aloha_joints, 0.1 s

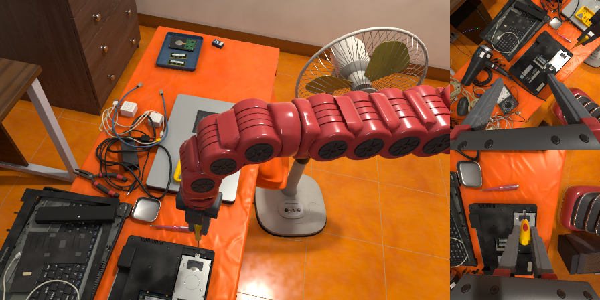R joints 43 30 -31 1 1 -31 -67, 666 -123 185, 0 2 -100, -100 5 0, 18. L joints 56 29 -33 12 12 -38 155, 711 160 399, 33 -29 -90, -65 -76 1, 80. Torso joints 725. Camera 595 193 902, 6 -60 -80, -98 -20 7
[0.979, 0.506, -0.568, 0.206, 0.214, -0.657, 2.703, 1.00, 0.746, 0.521, -0.548, 0.009, 0.010, -0.533, -1.175, 0.22, 0.725]

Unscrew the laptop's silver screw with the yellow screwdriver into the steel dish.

[0.979, 0.505, -0.569, 0.206, 0.210, -0.657, 2.702, 1.00, 0.774, 0.487, -0.566, 0.041, -0.089, -0.558, -0.429, 0.01, 0.725]
